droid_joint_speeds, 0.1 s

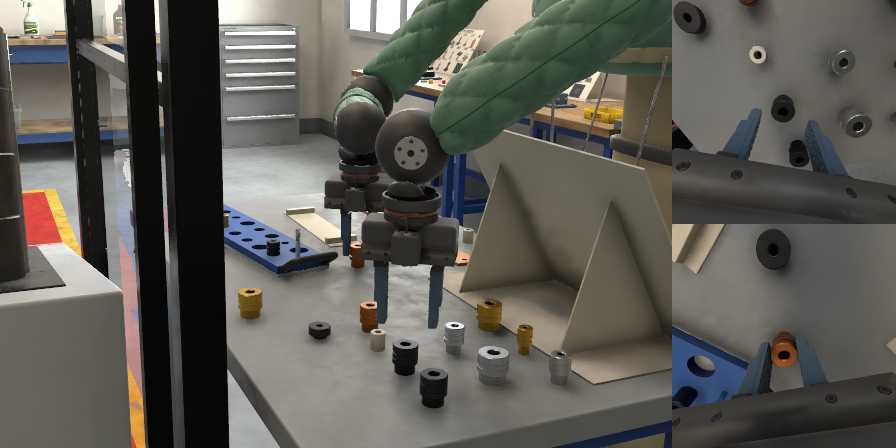R joints 38 17 -66 96 40 -96 12, 646 80 31, 0 0 -100, -80 60 0, 28. L joints 87 55 -123 87 -91 54 -94, 774 479 76, 0 0 -100, -80 61 0, 52. Torso joints 898. Base. Camera 1263 1331 462, -40 -88 -27, -91 41 1

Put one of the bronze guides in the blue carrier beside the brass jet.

[0.05, 0.01, 0.05, 0.13, 0.06, -0.14, 0.05, 0.85, 0.00, 0.00, 0.00, 0.00, 0.00, 0.00, 0.00, 0.53, 0.001, 0.000, 0.000, 0.00]
